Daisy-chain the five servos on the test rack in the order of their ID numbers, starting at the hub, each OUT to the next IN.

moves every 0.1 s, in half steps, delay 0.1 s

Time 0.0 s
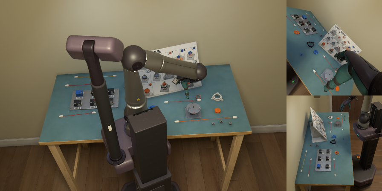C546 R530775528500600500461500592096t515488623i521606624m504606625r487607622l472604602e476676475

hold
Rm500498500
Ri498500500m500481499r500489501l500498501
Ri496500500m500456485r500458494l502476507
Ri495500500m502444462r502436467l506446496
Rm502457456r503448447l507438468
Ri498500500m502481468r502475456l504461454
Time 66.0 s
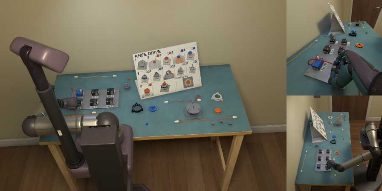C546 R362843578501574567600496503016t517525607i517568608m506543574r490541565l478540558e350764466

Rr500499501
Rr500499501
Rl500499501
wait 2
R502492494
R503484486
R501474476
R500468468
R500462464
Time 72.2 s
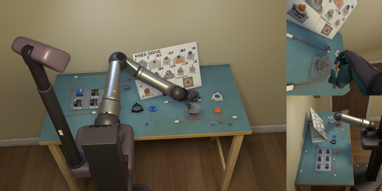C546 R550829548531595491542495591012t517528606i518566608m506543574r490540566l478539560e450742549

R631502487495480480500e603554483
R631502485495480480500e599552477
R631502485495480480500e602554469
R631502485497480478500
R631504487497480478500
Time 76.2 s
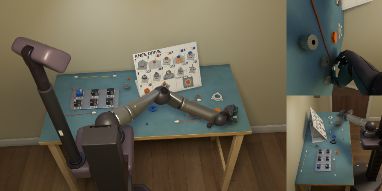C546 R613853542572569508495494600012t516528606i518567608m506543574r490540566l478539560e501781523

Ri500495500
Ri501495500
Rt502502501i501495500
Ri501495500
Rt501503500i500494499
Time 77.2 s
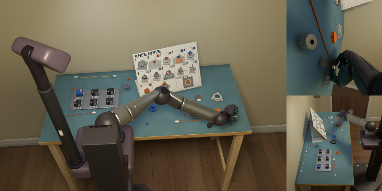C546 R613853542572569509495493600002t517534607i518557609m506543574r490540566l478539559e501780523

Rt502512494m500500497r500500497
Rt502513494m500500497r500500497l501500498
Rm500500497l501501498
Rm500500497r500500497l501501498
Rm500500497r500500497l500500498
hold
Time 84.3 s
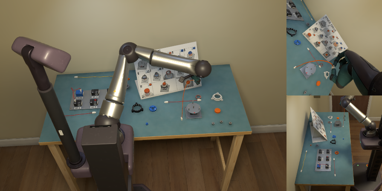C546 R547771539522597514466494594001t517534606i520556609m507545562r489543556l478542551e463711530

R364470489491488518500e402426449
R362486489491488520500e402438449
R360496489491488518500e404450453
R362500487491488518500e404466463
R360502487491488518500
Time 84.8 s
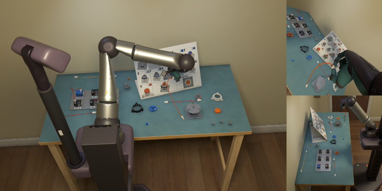C546 R520763537509599510459495591001t517534606i520556609m507545562r489543556l478542551e443696520

R360502487489488517500
R360504489489488517500
R362502489489488517500e407482447
R362502489489488517500e409482433
R362502487489488517500
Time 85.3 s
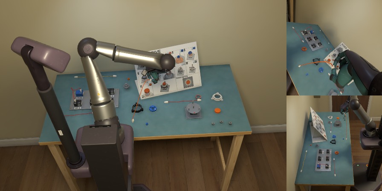C546 R487764535495600502451496587001t517534606i520556609m507545562r489543556l478542551e422692512

R362504487489488517500
R362504487489488517500e411504439
R364504489489488517500e413506432
R364502487489488517500e422500414
R365502485489490517500e424512418
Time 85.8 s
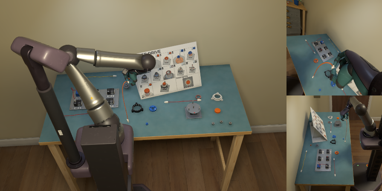C546 R458765533484598494445496583001t517534606i520556609m507545562r489543556l478542551e402691499

R364502487489490517500e433510409
R364504487487490515500e432520416
R364502489487488515500e442518411
R364502487487488515500e450518409
R364502487489488517500e456522414
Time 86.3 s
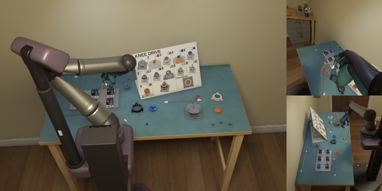C546 R431765530475595485439497580001t517534606i520556609m507545562r489543556l478542551e387695481

R366504487487490517500e454528422
R366504487487490515500e457534430
R364504489487490515500
R364502489487490515500
R364504489487490515500t503513493
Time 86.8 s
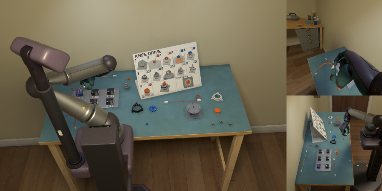C546 R402766528467590473433497575001t517534606i520556609m507545562r489543556l478542551e377701464

R364504489487490515500
R370508489487488515500
R380512490485490515500
R396518493485490515500
R410526495485490513500
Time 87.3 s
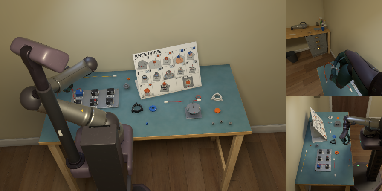C546 R371767525460583460427498568002t518534606i520556609m507545562r489543556l478542551e374705454

R426532496487490513500
R442536499487490513500
R456538498489492511500e484514533
R468540498492496508500
R480536507496498504500t501512494i501488492
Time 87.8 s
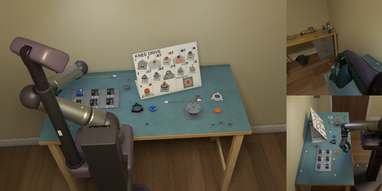C546 R355773524457574449422498563002t518534606i520556609m507545562r489543556l478542551e372706458

R497530522t501507496i500492495
R510526539500500502500t501506497i500493496
R521526551
R523528559e484528577
R527530567e486534585
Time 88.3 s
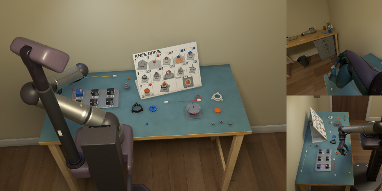C546 R353780527456572447422498562002t519534607i519556609m507545562r489543556l478542551e369710467

R528536574500504500500e488538587
R534542580500512500500e492538588
R538552586500522500500e494542586
R541564592500530500500e496548586
R536558580502528500500
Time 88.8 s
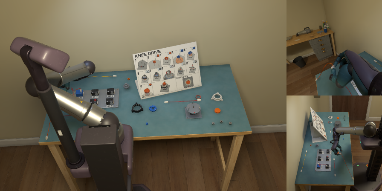C546 R358787543454572448424498565002t519534606i519556608m507545562r489543556l478542551e367717485

R526540549502520500500t500507496i501492495
Rt500509495i501491494
Rt500508496i502492495
R502498498t500506497i502493496
hold
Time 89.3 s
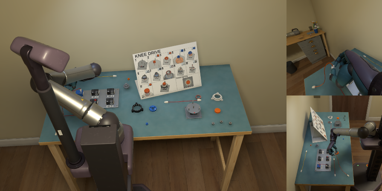C546 R363796555447572456434497575002t518534607i518556608m507545562r489543556l478542551e367723495

Ri501493496
R511518517500508500500
R526546545500518500500
R537578570500530500500e503554564
R542596578500536500500e503564568
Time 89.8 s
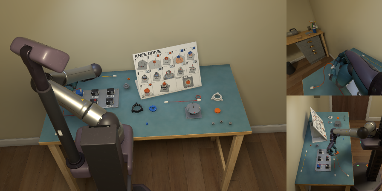C546 R364798557446573457436497577002t518534606i519556608m507545562r489543556l478542551e367724497

R539610568500538500500e501574562
R533618556500538500500t500508496i501491495e499576552
R526616541500538500500t500510495i502490494e496570538
R519606529502538500500t500511494i502489493e493560522
R513588521502540500500t501513493i503487492e492544508
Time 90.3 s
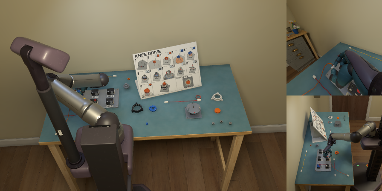C546 R371821573436572473459498591002t518534607i519556608m507545562r489543556l478542551e367739510

R509574512502540500500t501514492i502486491e488532495
R508556508500538500500e485522487
R506542504500538498500e485514479
R506528502500534498500e483506475
R504520500500530500500t500510495i502490494
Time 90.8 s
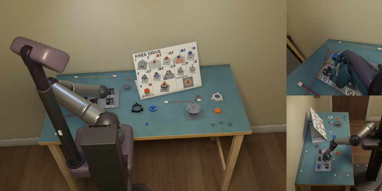C546 R373836577431572490482498598002t518534606i519556609m507545562r489543556l478542551e365746510

R504512500500520500500t500506497i501493496
hold
hold
hold
hold
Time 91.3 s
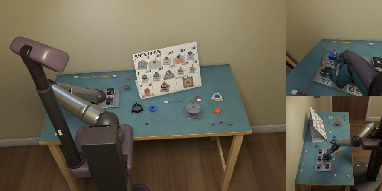C546 R373840578431572501499498600002t518534607i518556609m507545562r489543556l478542551e363746507

hold
hold
R504498498
hold
hold
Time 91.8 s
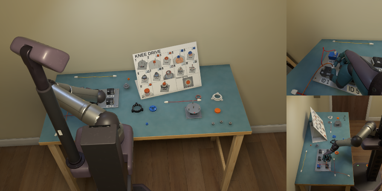C546 R373840578431572501499498600002t518534607i518556609m507545562r489543556l478542551e363746507

hold
hold
R496500496
R490500496
R484502497502500500500
R480502497502498500500
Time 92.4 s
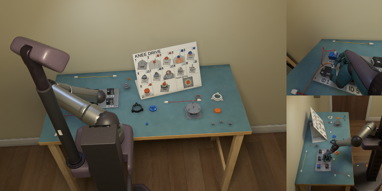C546 R373840578431572501499498600002t518534607i518556609m507545562r489543556l478542551e363746507

R484504497
R488504497
R494504500
R498504500
R500504498
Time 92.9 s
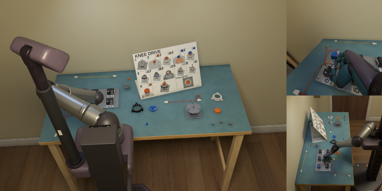C546 R369841578431572501498497600002t518534607i518556609m507545562r489543556l478542551e363746506

R502506498
R500506498
R500504498
R500504498t499507496
Rt499508495i502491495
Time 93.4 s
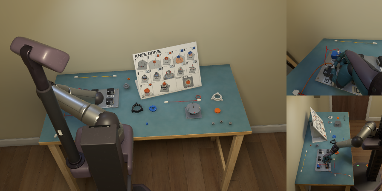C546 R369842578431572501498497600002t518534607i518556608m507545562r489543556l478542551e363747506

Rt499510494i502490494
Rt499511494i502488493
Rt500512493
Rt500513492i501486491
Rt502512493i496489493
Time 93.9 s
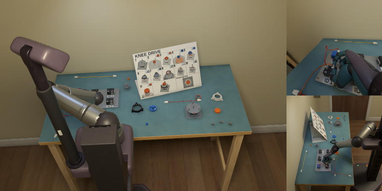C546 R369843578431573501498497600001t516534606i525555608m507545562r489543556l478542551e363747506

Rt503508496i495493496
Ri499491495
Rt502510495i502488493
R502502496t502515491i502484489m500500501
R500502496500498500500t503517489i503482487e496510496
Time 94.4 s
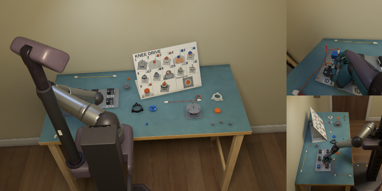C546 R369843578431572501498497600001t517535606i520557609m507545562r489543556l478542551e363747506

R500504498500490500500t503518489i502482487
R500506498500480500500
R502506496500488500500
R500508496500506500500
R498506494500524500500
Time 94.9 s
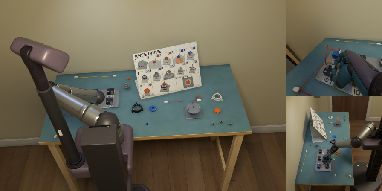C546 R369843578431572496491497600002t518534606i519557609m507545563r489543556l478542551e363749508

R498506494500534500500e482488461
R498508496500518500500
R498508498500494500500
R498508500500470500500
R498508500500460500500e516530539
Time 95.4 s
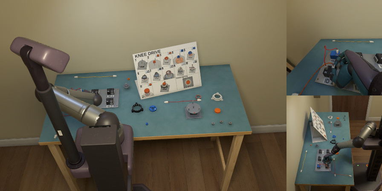C546 R369843578431572505504496600002t517535606i519557609m507545563r489543556l478542551e361747504

R498508498498478500500e507522518
R498508496500504500500
R498506494500518500500
hold
hold
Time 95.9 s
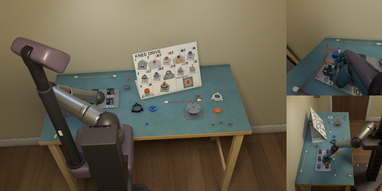C546 R369843578431572498494496600002t518534606i518557608m507545563r489543556l478542551e363750507

hold
R496506496498516500500
R496508496498524500500
R496508496500512500500
R496510498500488500500
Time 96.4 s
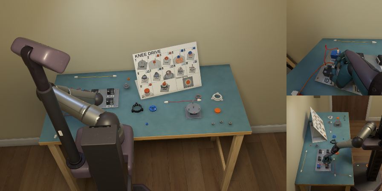C546 R369843578431572504503497600002t517535606i518557609m507545563r489543556l478542551e362748505

R496510500500466500500e510530533
R496512500498462500500
R496512498500484500500
R496512496500510500500
R496512494500528500500
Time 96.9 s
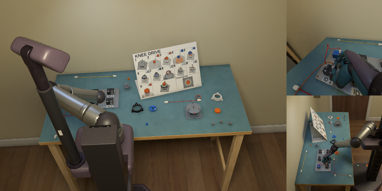C546 R369844578431572495489497599002t518534606i519557608m507545563r489543556l478542551e363750509

R496510494500528500500e486492469
R496508494498512502500e493502486
R496510496498496502500
R498510496498490502500
hold
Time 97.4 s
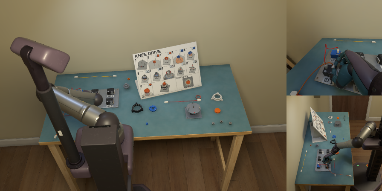C546 R369844578432573503500497600002t517534606i518557608m507545563r490543556l478542551e362749505

hold
hold
R496502496
R496498496t501514493i503485491
Rt500505498i501494498
R498498496500498504500t500499500i500501500
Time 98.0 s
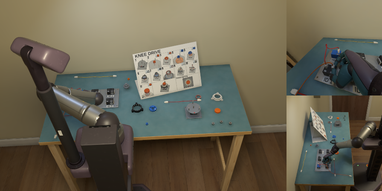C546 R369844578432573501498497600002t517534606i518557608m507545563r490543556l478542550e362749506

R498498496t500496502i499503500
Rt501494501i499505499
Rt501493500i499508499m500499505r500498504l501498504
Rt500498499m500498507r500499503l500499504
Ri500503500m500498508r500498507l500499504
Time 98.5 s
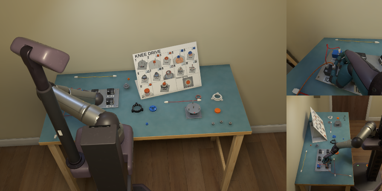C546 R368844577431572500497497600008t517530607i518561608m507545563r489543556l478542551e362749506

Rt500498500i500504500m500500506r500499504l501498504
R502496500t500497500r500500504l502498505
R502494500m500501502r500500502l501498505
Rr500500502l501500504
R502496498m500500501r500500502l500501502
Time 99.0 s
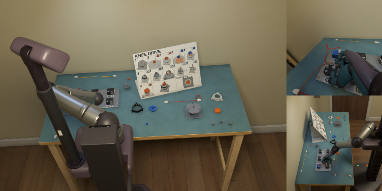C546 R368844577431572500497497600015t517526606i517568608m507544573r490541563l479539558e362748506

Rr500500501l500501500
Rr500499501
Rl500500499
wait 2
R508492498t500502499i500498499
R514484499t500505499i500495499m500500498r500500498l500500498
R524474501t500502500i500498500m499500500r501500500l500500499
R530468505t500504499i500496499m500500498r500500498l501500498e506484506
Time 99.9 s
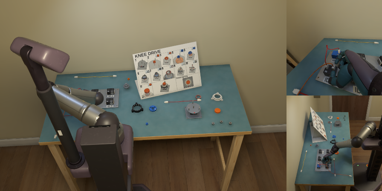C546 R369843577431572500497497600013t517527606i517567607m507544574r490540565l478539559e363748506

R533462512500506496500t500499501i500501501m500500501r500500501l501500501
R535460516501512488500m500500501
R527458511501520482500
R518458503499528476500r500500501e483446431
R501468484497534472500t500499500
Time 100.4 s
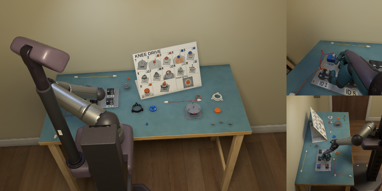C546 R375836580435576504502497600012t517528607i518566608m506544574r490540566l479539559e363742505

R488480467498536470500
R478492453496536468500
R475500449494536468500
R473504447492538470500
R473506447492538470500
